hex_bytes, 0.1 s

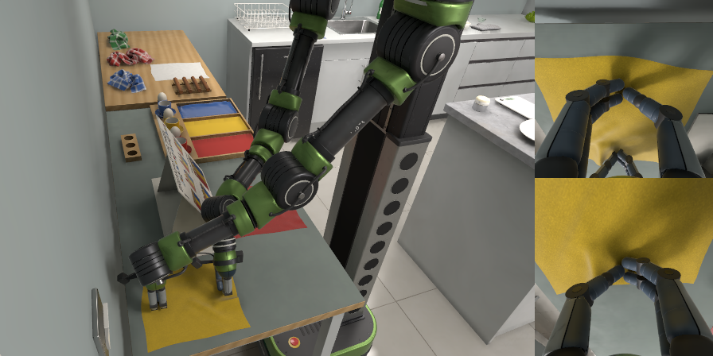R -47 870 654, 0 100 0, -28 0 96, 0, tips 0 -7 143, 12 6 145, -12 6 145. L -215 868 605, 0 100 0, -27 0 96, 0, tips 0 7 143, 12 -8 145, -12 -8 145. Base. Camera 1685, 5 60 80, 100 -8 0

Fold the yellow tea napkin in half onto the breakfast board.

800800800800800800FFF8008197FE8007DF7FD8007DE7FD800800800800800800FFF8007E980380081A80380081A803800800800
